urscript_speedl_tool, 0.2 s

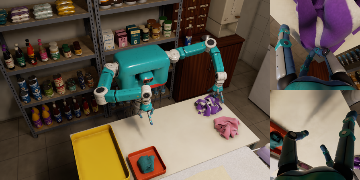R 51 1138 1075, 0 100 0, 93 0 36, 50, tips 0 -32 123, 92 0 112, 0 31 123, -97 0 108. L 651 1280 1417, 0 100 0, -86 0 -52, 0, tips 0 4 124, 83 0 118, 0 -7 123, -83 0 119. Base. Camera 1307, -1 64 76, 100 2 0

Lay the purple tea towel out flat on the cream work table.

speedl(in_tool([0.000, 0.000, 0.000, 0.00, 0.00, 0.00]), a=5) # right
rq_move(154) # right
set_thumb([0.000, 0.000, 0.000]) # right
set_index([0.000, 0.000, 0.000]) # right
set_middle([0.000, 0.000, 0.000]) # right
set_ring([0.000, 0.000, 0.000]) # right
speedl(in_tool([0.006, 0.017, -0.082, 0.00, 0.00, 0.00]), a=5) # left
rq_move(254) # left
set_thumb([0.000, 0.000, 0.000]) # left
set_index([-0.005, 0.000, 0.003]) # left
set_middle([0.000, 0.000, 0.000]) # left
set_ring([0.016, 0.000, 0.010]) # left
set_base([0.000, 0.000, 0.00])
